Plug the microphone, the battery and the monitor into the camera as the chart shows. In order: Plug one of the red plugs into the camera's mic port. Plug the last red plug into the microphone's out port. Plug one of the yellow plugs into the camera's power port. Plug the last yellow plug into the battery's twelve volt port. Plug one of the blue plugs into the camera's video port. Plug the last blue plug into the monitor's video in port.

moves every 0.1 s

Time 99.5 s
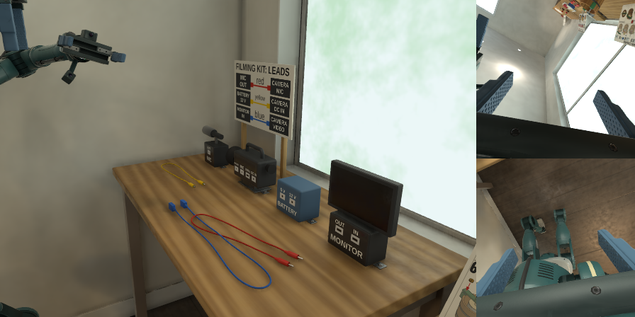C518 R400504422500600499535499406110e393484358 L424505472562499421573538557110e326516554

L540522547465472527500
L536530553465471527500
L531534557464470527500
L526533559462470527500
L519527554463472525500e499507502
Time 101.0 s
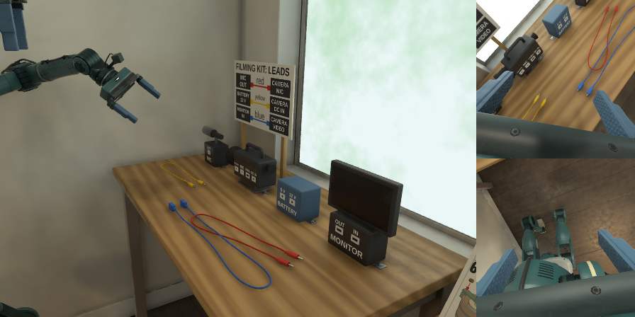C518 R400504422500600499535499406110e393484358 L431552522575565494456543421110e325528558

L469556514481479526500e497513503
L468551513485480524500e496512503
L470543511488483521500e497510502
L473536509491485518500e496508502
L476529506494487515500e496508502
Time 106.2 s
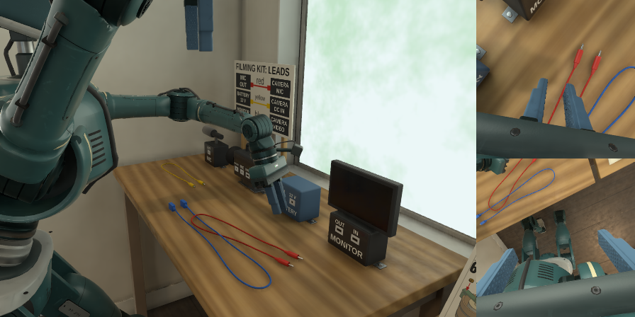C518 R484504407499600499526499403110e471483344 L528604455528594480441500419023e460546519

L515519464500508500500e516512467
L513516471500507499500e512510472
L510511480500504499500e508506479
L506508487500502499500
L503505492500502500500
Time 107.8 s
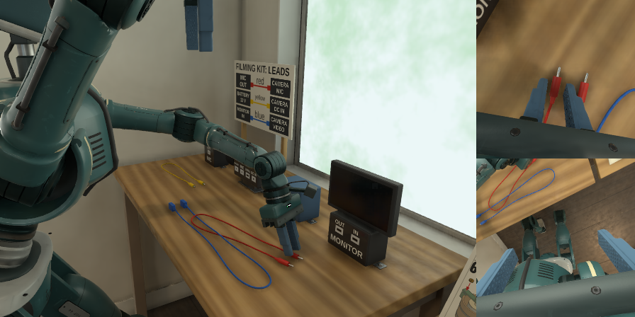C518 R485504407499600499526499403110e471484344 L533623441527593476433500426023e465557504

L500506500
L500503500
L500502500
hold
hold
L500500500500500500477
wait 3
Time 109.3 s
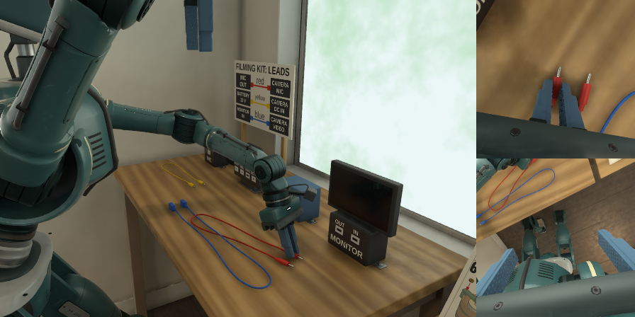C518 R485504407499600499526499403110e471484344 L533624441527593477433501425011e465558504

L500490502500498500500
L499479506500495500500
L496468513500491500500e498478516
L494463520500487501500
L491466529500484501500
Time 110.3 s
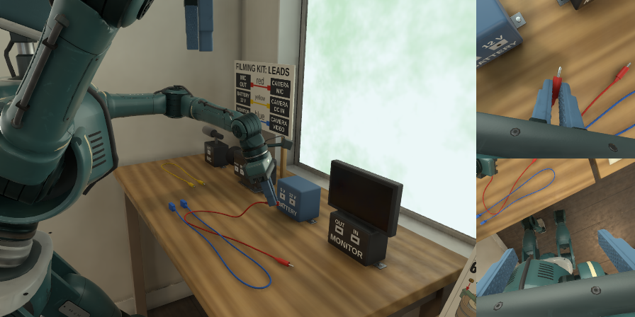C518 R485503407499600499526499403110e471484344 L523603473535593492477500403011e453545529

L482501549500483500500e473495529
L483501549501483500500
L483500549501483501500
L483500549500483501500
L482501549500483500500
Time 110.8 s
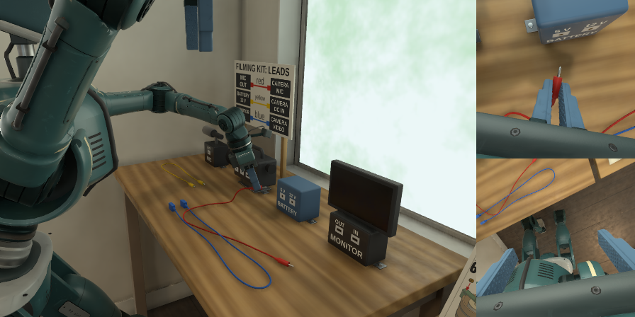C518 R484504407499600499526499403110e471484344 L514604500535594504510500401011e438544543

L483501549500483500500e471496518
L483501548500484500500
L483500547500484500500
L485501542500486501500
L488500535500488501500
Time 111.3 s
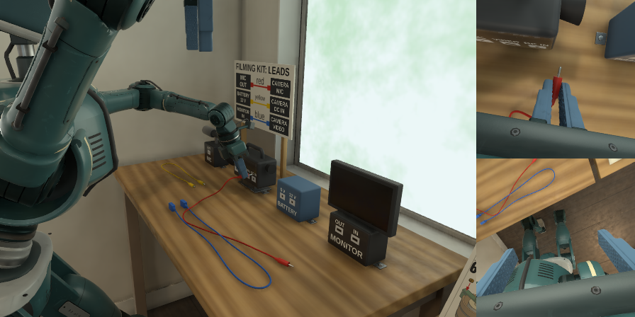C518 R484504407499600499526499403110e471484344 L506604525532594514539500408011e422543552

L491500524501491500500
L494500516501494500500
L496500509500497500500
L498499504
hold
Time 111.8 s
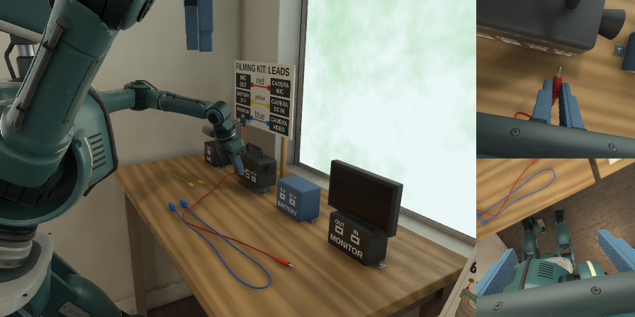C518 R484504407499600499526499403110e471484344 L503604532531594517546500411011e418543553

hold
L500500500
hold
L500501502
L496504509
L491509518500499501500
L487513527
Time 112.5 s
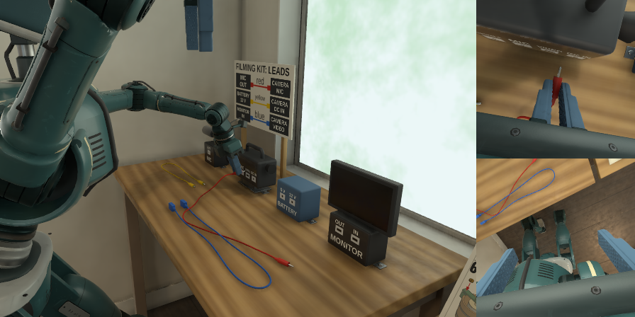C518 R484504407499600499526499403110e471484344 L501607537530594517547501412011e415544554

L486515532499500501500e480500505
L488513529
L492509522500500501500
L499506515
L506502510
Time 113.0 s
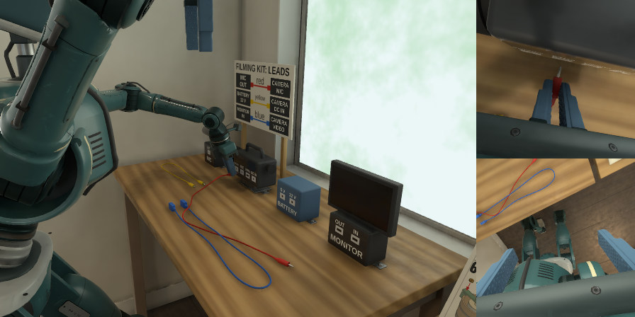C518 R484504407499600499526499403110e471484344 L497612550529594516546501411011e409545556

L509500506
L508500504
L508500503
L508500504
L509500505
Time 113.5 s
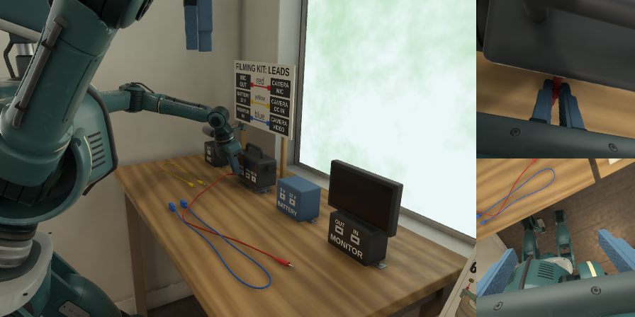C518 R484504407500600499526499403110e471484344 L501612552528595516547501412011e413545555

L509500505
L509501505
L508501505
hold
L507501504
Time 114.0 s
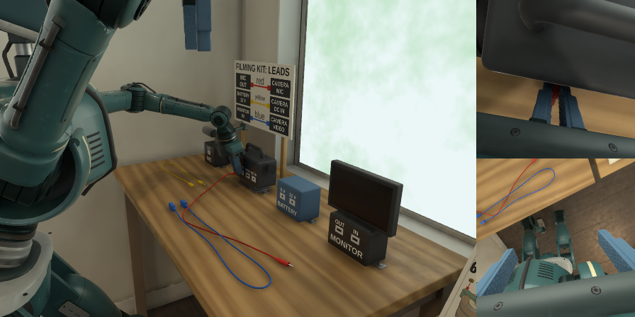C518 R484504407500600499526499403110e471484344 L502612553527595515547501411011e415545554

L503501502
L500501500
L499500499
hold
hold
L501500500
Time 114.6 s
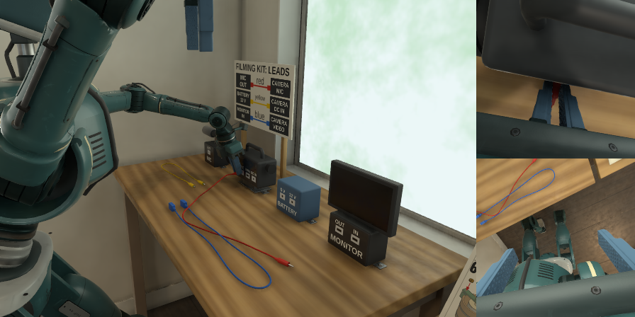C518 R485504407499600499526499403110e471484344 L502612553529594516547501412011e413545555

L502500501499501501514
L502500501499501501512
hold
hold
hold
hold
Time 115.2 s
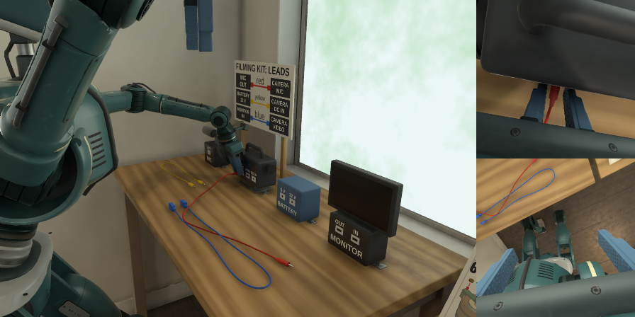C518 R484504407499600499526499403110e471484344 L502612553528595515546501411023e414545554

hold
L496492497
L491482493
L489473482500503500500
L490471470500506500500
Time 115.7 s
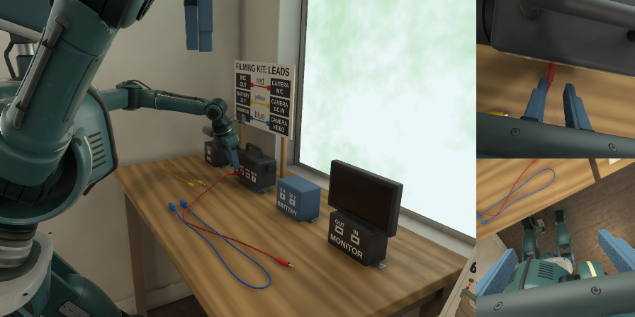C518 R484504407499600499526499403110e471484344 L499603547529595514543501410023e410543555

L499482459500510500500e503492500
L508494452500513500500e515495498
L513500449500514500500e522499494
L515502449500515500500e526500493
L516503450500515499500e528500491
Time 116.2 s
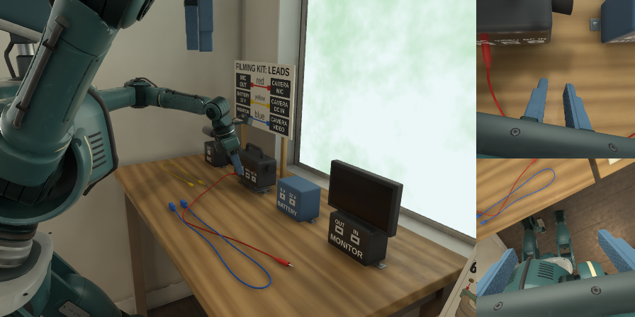C518 R485504407499600499526499403110e471484344 L503600520532594507519501402023e418541553

L515503450500515499500
L515503449500515500500
L515503450500515500500
L515504450499515500500
L515503449499515499500e530500481
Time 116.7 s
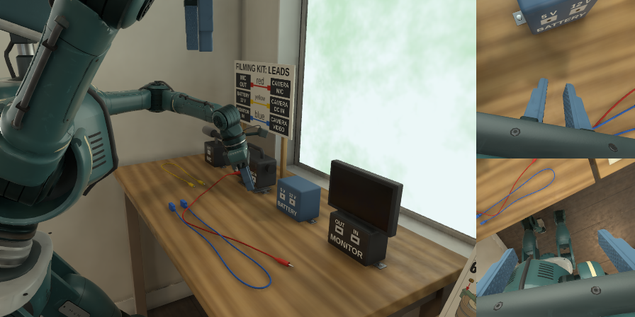C518 R485504407499600499526499403110e471484344 L511603492533594497490500401023e435543545

L515503449500515499500
L515502450500515499500
L514503450499514500500
L514503451499514500500
L514503450500515499500e526502470
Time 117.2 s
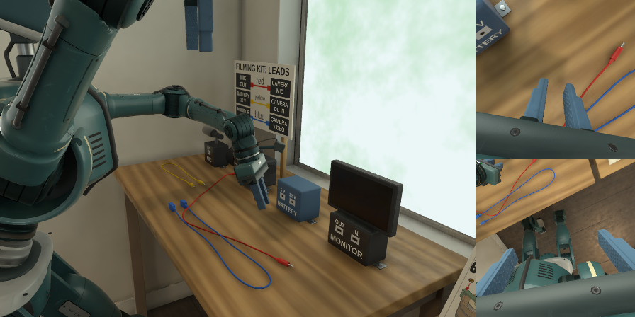C518 R485504407499600499526499403110e471484344 L518604464531594487462500407023e452545530

L514504450500515499500e526501466
L514508451500515499500e524505464
L513512452499515499500
L511514459499513499500
L509513467500511499500
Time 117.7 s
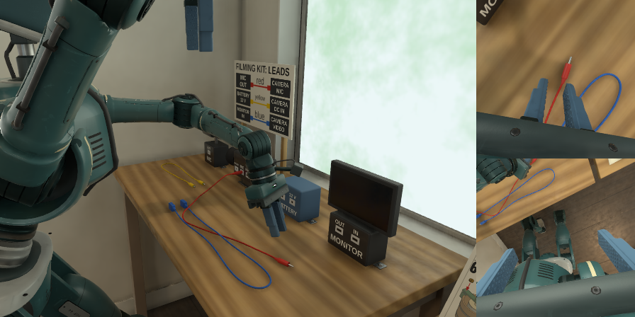C518 R485504407499600499526499403110e471484344 L525610439528594479439501421023e464548511

L506511477500508499500
L504508486499505500500
L503504493
L501502496500501500500
L500501498
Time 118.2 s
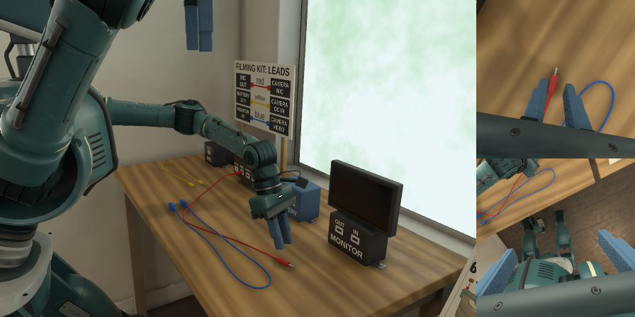C518 R484504407499600499526499403110e471484344 L526613433526594477433500426023e466552504

hold
hold
L500507500
L500515501
L501519501
L501520501e499507498
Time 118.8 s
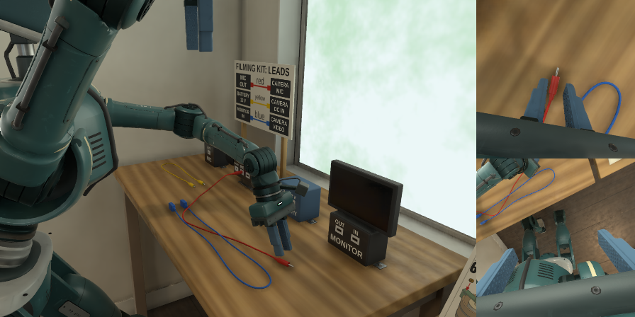C518 R485504407499600499526499403110e471484344 L527618433526594477433500426023e466555503

L500516500
L500511500
L500507500
L500503500
L500501500
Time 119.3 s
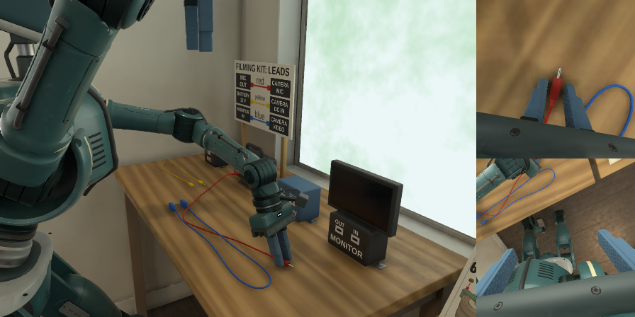C518 R485504407499600499526499403110e471484344 L527624433526594477433500426023e466557502

L500500500500500500477
hold
hold
hold
hold
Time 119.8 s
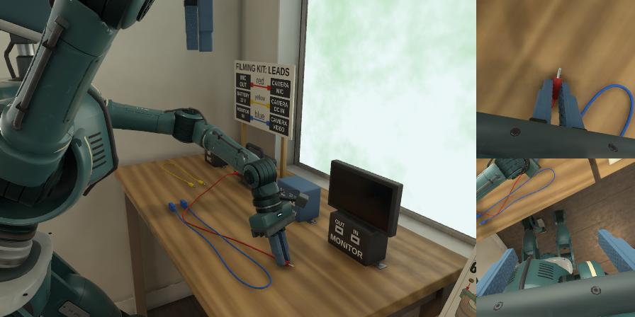C518 R485504407499600499526499403110e471484344 L527624433526594477433500426010e466557502

hold
L500490501500498500500
L499479503500496500500
L496469512500494500500
L492464522500492500500
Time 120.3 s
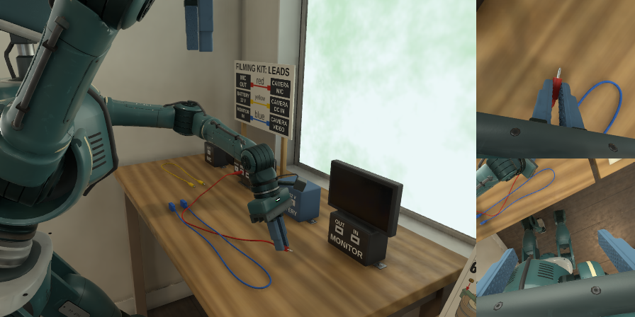C518 R485504407499600499526499403110e471484344 L525614437528594479439501421010e465553506

L490469528500492500500e491480527
L489479528500493500500e490484525
L491488522500495501500
L494493515500497501500
L497496509500498500500
